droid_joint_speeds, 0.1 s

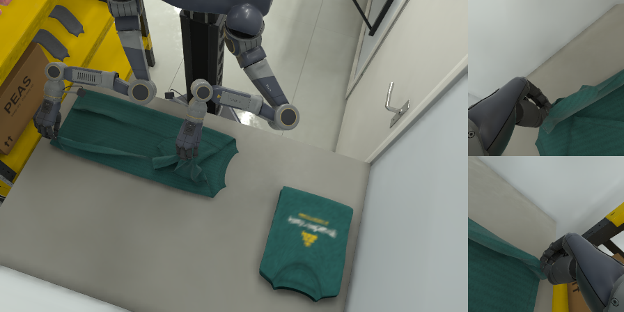R joints -26 51 95 103 2 -83 -79, 499 -369 69, 29 1 -96, 96 0 29, 0, tips 17 47 120, 21 60 126, 4 56 125, -12 52 122, -28 54 109. L joints 49 60 -91 128 18 -91 68, 445 125 156, 21 0 -98, -98 -1 -21, 0, tips 12 -50 120, 18 -56 125, 4 -57 125, -12 -50 122, -28 -52 109. Torso joints 567. Base. Camera 948 387 1409, -40 -7 -91, -30 95 6

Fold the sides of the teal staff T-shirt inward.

[-0.17, -0.19, 0.41, 0.16, 0.63, -0.02, -0.30, 1.00, 0.000, 0.000, 0.000, 0.000, 0.000, 0.000, 0.000, 0.000, 0.000, 0.000, 0.000, 0.000, 0.000, 0.000, 0.000, 0.38, -0.29, -0.85, 0.27, -0.77, 0.10, 0.28, 1.00, 0.000, 0.000, 0.000, 0.000, 0.000, 0.000, 0.000, 0.000, 0.000, 0.000, 0.000, 0.000, 0.000, 0.000, 0.000, 0.001, 0.000, 0.000, 0.00]
